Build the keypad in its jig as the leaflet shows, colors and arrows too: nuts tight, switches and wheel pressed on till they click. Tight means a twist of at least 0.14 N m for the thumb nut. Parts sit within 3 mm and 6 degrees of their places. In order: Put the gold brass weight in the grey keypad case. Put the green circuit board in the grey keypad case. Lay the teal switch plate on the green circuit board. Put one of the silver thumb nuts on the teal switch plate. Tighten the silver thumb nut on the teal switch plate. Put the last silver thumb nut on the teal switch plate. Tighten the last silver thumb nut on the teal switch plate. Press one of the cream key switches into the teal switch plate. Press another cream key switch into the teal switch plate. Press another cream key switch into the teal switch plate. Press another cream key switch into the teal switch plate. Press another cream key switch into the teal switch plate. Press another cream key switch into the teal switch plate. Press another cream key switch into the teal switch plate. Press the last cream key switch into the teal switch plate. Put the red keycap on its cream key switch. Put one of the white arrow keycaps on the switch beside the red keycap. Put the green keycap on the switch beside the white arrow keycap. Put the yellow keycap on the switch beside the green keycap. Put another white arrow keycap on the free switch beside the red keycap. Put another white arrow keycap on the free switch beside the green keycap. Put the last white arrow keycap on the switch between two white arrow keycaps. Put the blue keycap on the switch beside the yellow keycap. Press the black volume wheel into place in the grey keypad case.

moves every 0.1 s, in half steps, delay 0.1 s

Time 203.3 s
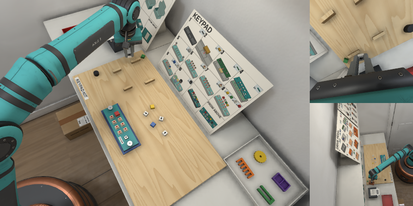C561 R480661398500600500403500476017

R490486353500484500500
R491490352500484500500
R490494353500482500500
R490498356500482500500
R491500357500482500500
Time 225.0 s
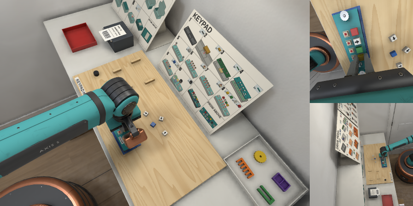C561 R482666314500600501586500550025

R498498499500500500500
R498492499
R498480499
R511468497500498500500
R537462496500494500500
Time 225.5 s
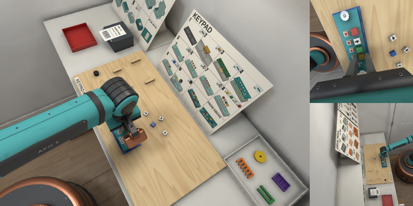C561 R482664314500600501586499551022

R569466494500490500500
R598476491500484500500
R616484492500480500506
R624490492500478500500
R628500494500478500500
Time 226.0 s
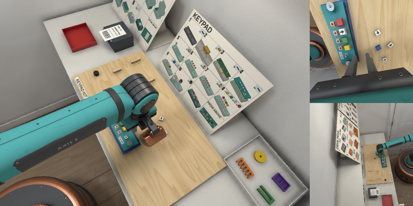C561 R502660313500600501580500560028

R628514495500480500500
R611528495500484497500
R579540495500488497500
R544536495500492497500
R520524496
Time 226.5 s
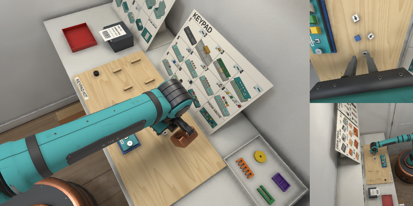C561 R519665312500600500574500567028

hold
hold
R500500500
hold
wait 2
R499512501500502500500
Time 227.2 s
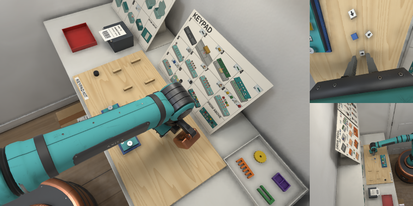C561 R520667312500600500574499568028

R500526503
R500538503
R501540501
R499528499
R499516499
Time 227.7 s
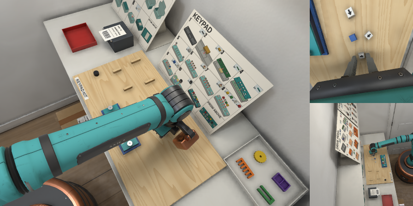C561 R521672313500600500574500567028

hold
hold
hold
hold
R499496499500500500472
